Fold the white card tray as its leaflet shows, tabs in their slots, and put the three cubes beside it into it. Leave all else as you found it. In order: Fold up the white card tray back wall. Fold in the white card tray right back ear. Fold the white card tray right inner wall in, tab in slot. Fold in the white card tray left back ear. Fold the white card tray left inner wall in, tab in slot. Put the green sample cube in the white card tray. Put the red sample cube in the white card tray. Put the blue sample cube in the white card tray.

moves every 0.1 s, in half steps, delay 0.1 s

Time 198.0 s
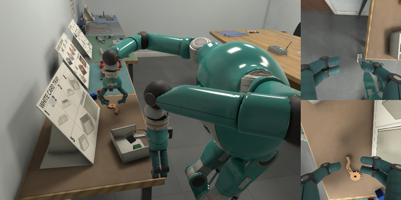C528 R452640508500600501401500489041t500470630i512528631m488528631e490578572 L504623377500600500480500598045t500531629i512470631m488470631e568557339

R452500595500510500500
R452500595500512502500
R452498595500512502500
R452498595500512500500e519488524
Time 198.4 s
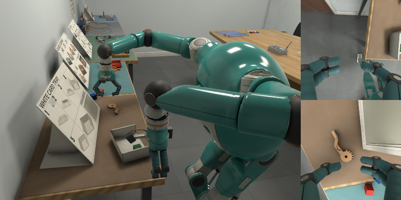C528 R441640529500600500400500498041t500470630i512528631m488528631e496577580 L504623377500600500480500598045t500531629i512470631m488470631e568557339

R452500595502512500500
R452500595502512502500
R454500597500512502500
R452498597500512502500
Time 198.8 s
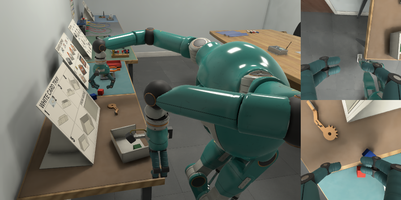C528 R431640551500600500400500507041t500470630i512528631m488528631e498576583 L504623377500600500480500598045t500531629i512470631m488470631e568557339

R454498589502512500500
R473500551
R492500516
hold
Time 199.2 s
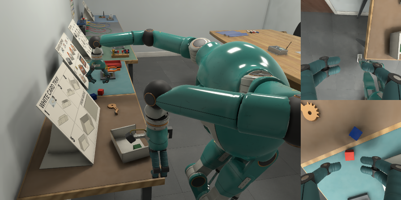C528 R425640563501600500401501513041t500470630i512528631m488528631e497578582 L504623377500600500480501598045t500531629i512470631m488470631e568557339

hold
R502534504500500502500t500497500i500503500m500503500
R502566506
R502576504500498500500e498524498
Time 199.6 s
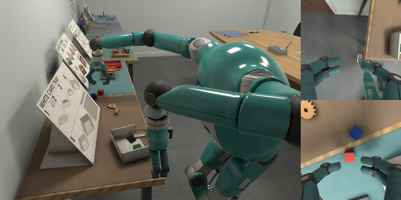C528 R426647564500600500401500513044t500469630i512530631m488530631e497580583 L504623377500600500480500598045t500531629i512470631m488470631e568557339

R500566500
R500538500
R500514500
hold
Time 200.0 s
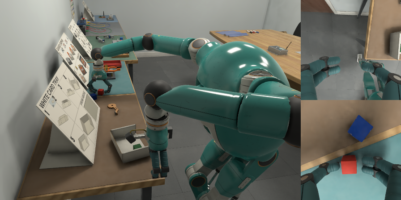C528 R426656564500600500401500512046t500468630i512531631m488531631e497584582 L504623377500600500480501598045t500531629i512470631m488470631e568557339

hold
Rt500503500i500496500m500496500
Ri500495500m500495500
Rt500504500i500495500m500495500
Rt500506500i500495500m500495500
Ri500495500m500495500
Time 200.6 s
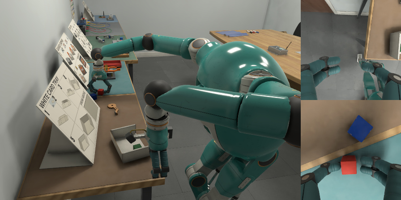C528 R426656564500600500401500512038t500471630i512526631m488526631e497584582 L504623377500600500480501598045t500531629i512470631m488470631e568557339

Ri500495500m500495500
Rt500502500i500495500m500495500
Rt500502500i500495500m500495500
Rt500503500i500495500m500495500
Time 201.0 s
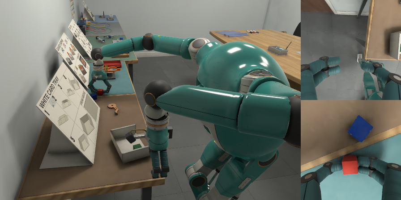C528 R426656564500600500401500512028t500475630i512521631m488521631e497584582 L504623377500600500480501598045t500531629i512470631m488470631e568557339

Rt500499500i500499500m500499500
Rt500502498i500498498m500498498
Rt500506496i500496497m500496497
R500494500t500508496i500495497m500495497
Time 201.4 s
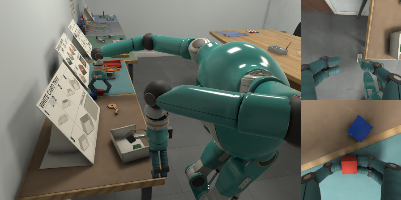C528 R426656564500600500401500512026t500476629i512519630m488519630e497584582 L504623377500600500480501598045t500531629i512470631m488470631e568557339

R500464500
R502432496t500508497i500494498m500494498
R513418476500496500500
R523424454500490500500i500493498m500493498
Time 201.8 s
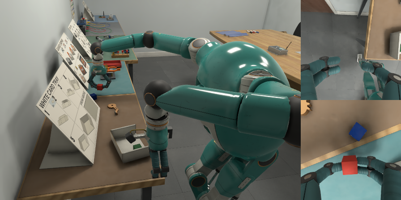C528 R427644562500600500401500511024t500477629i512519630m488519630e498578583 L504623377500600500480501598045t500531629i512470631m488470631e568557339

R533450433500488498500
R542482415500488498500e500484498
R544500409500488498500
R546502407498488500500
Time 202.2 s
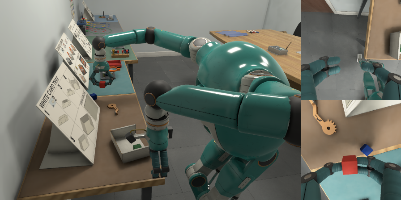C528 R435637544500600501400500501024t500477629i512518630m488519630e498574583 L504623377500600500480501598045t500531629i512470631m488470631e568556339

R546504407498488498500
R544502409500488498500
R546502407500488498500
R546502407500488500500e479502472
